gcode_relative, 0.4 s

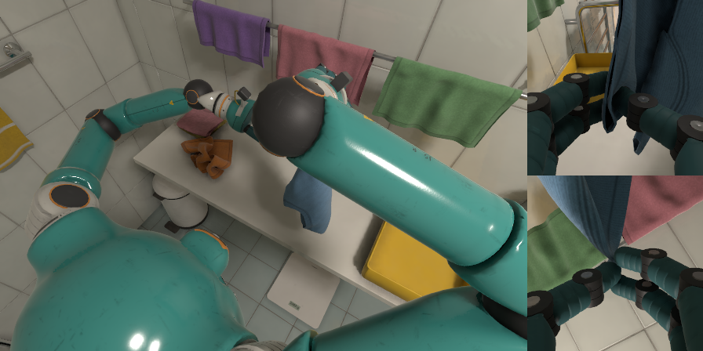R 419 -112 1365, 86 15 -49, 11 88 46, 0, tips 0 -4 142, 12 8 145, -12 3 144. L 470 10 1164, 20 -96 -21, -97 -18 -14, 0, tips 0 5 143, 12 -8 145, -12 -7 145. Base. Camera 35 -254 1667, 48 37 -79, 58 -81 -2

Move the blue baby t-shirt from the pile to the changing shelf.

T1 G91 G1 X-1.9 Y-12.8 Z-19.0 A-2.9 B1.5 C7.8 S0.0
T2 G91 G1 X-15.0 Y31.5 Z12.3 A5.2 B3.6 C8.4 S0.0
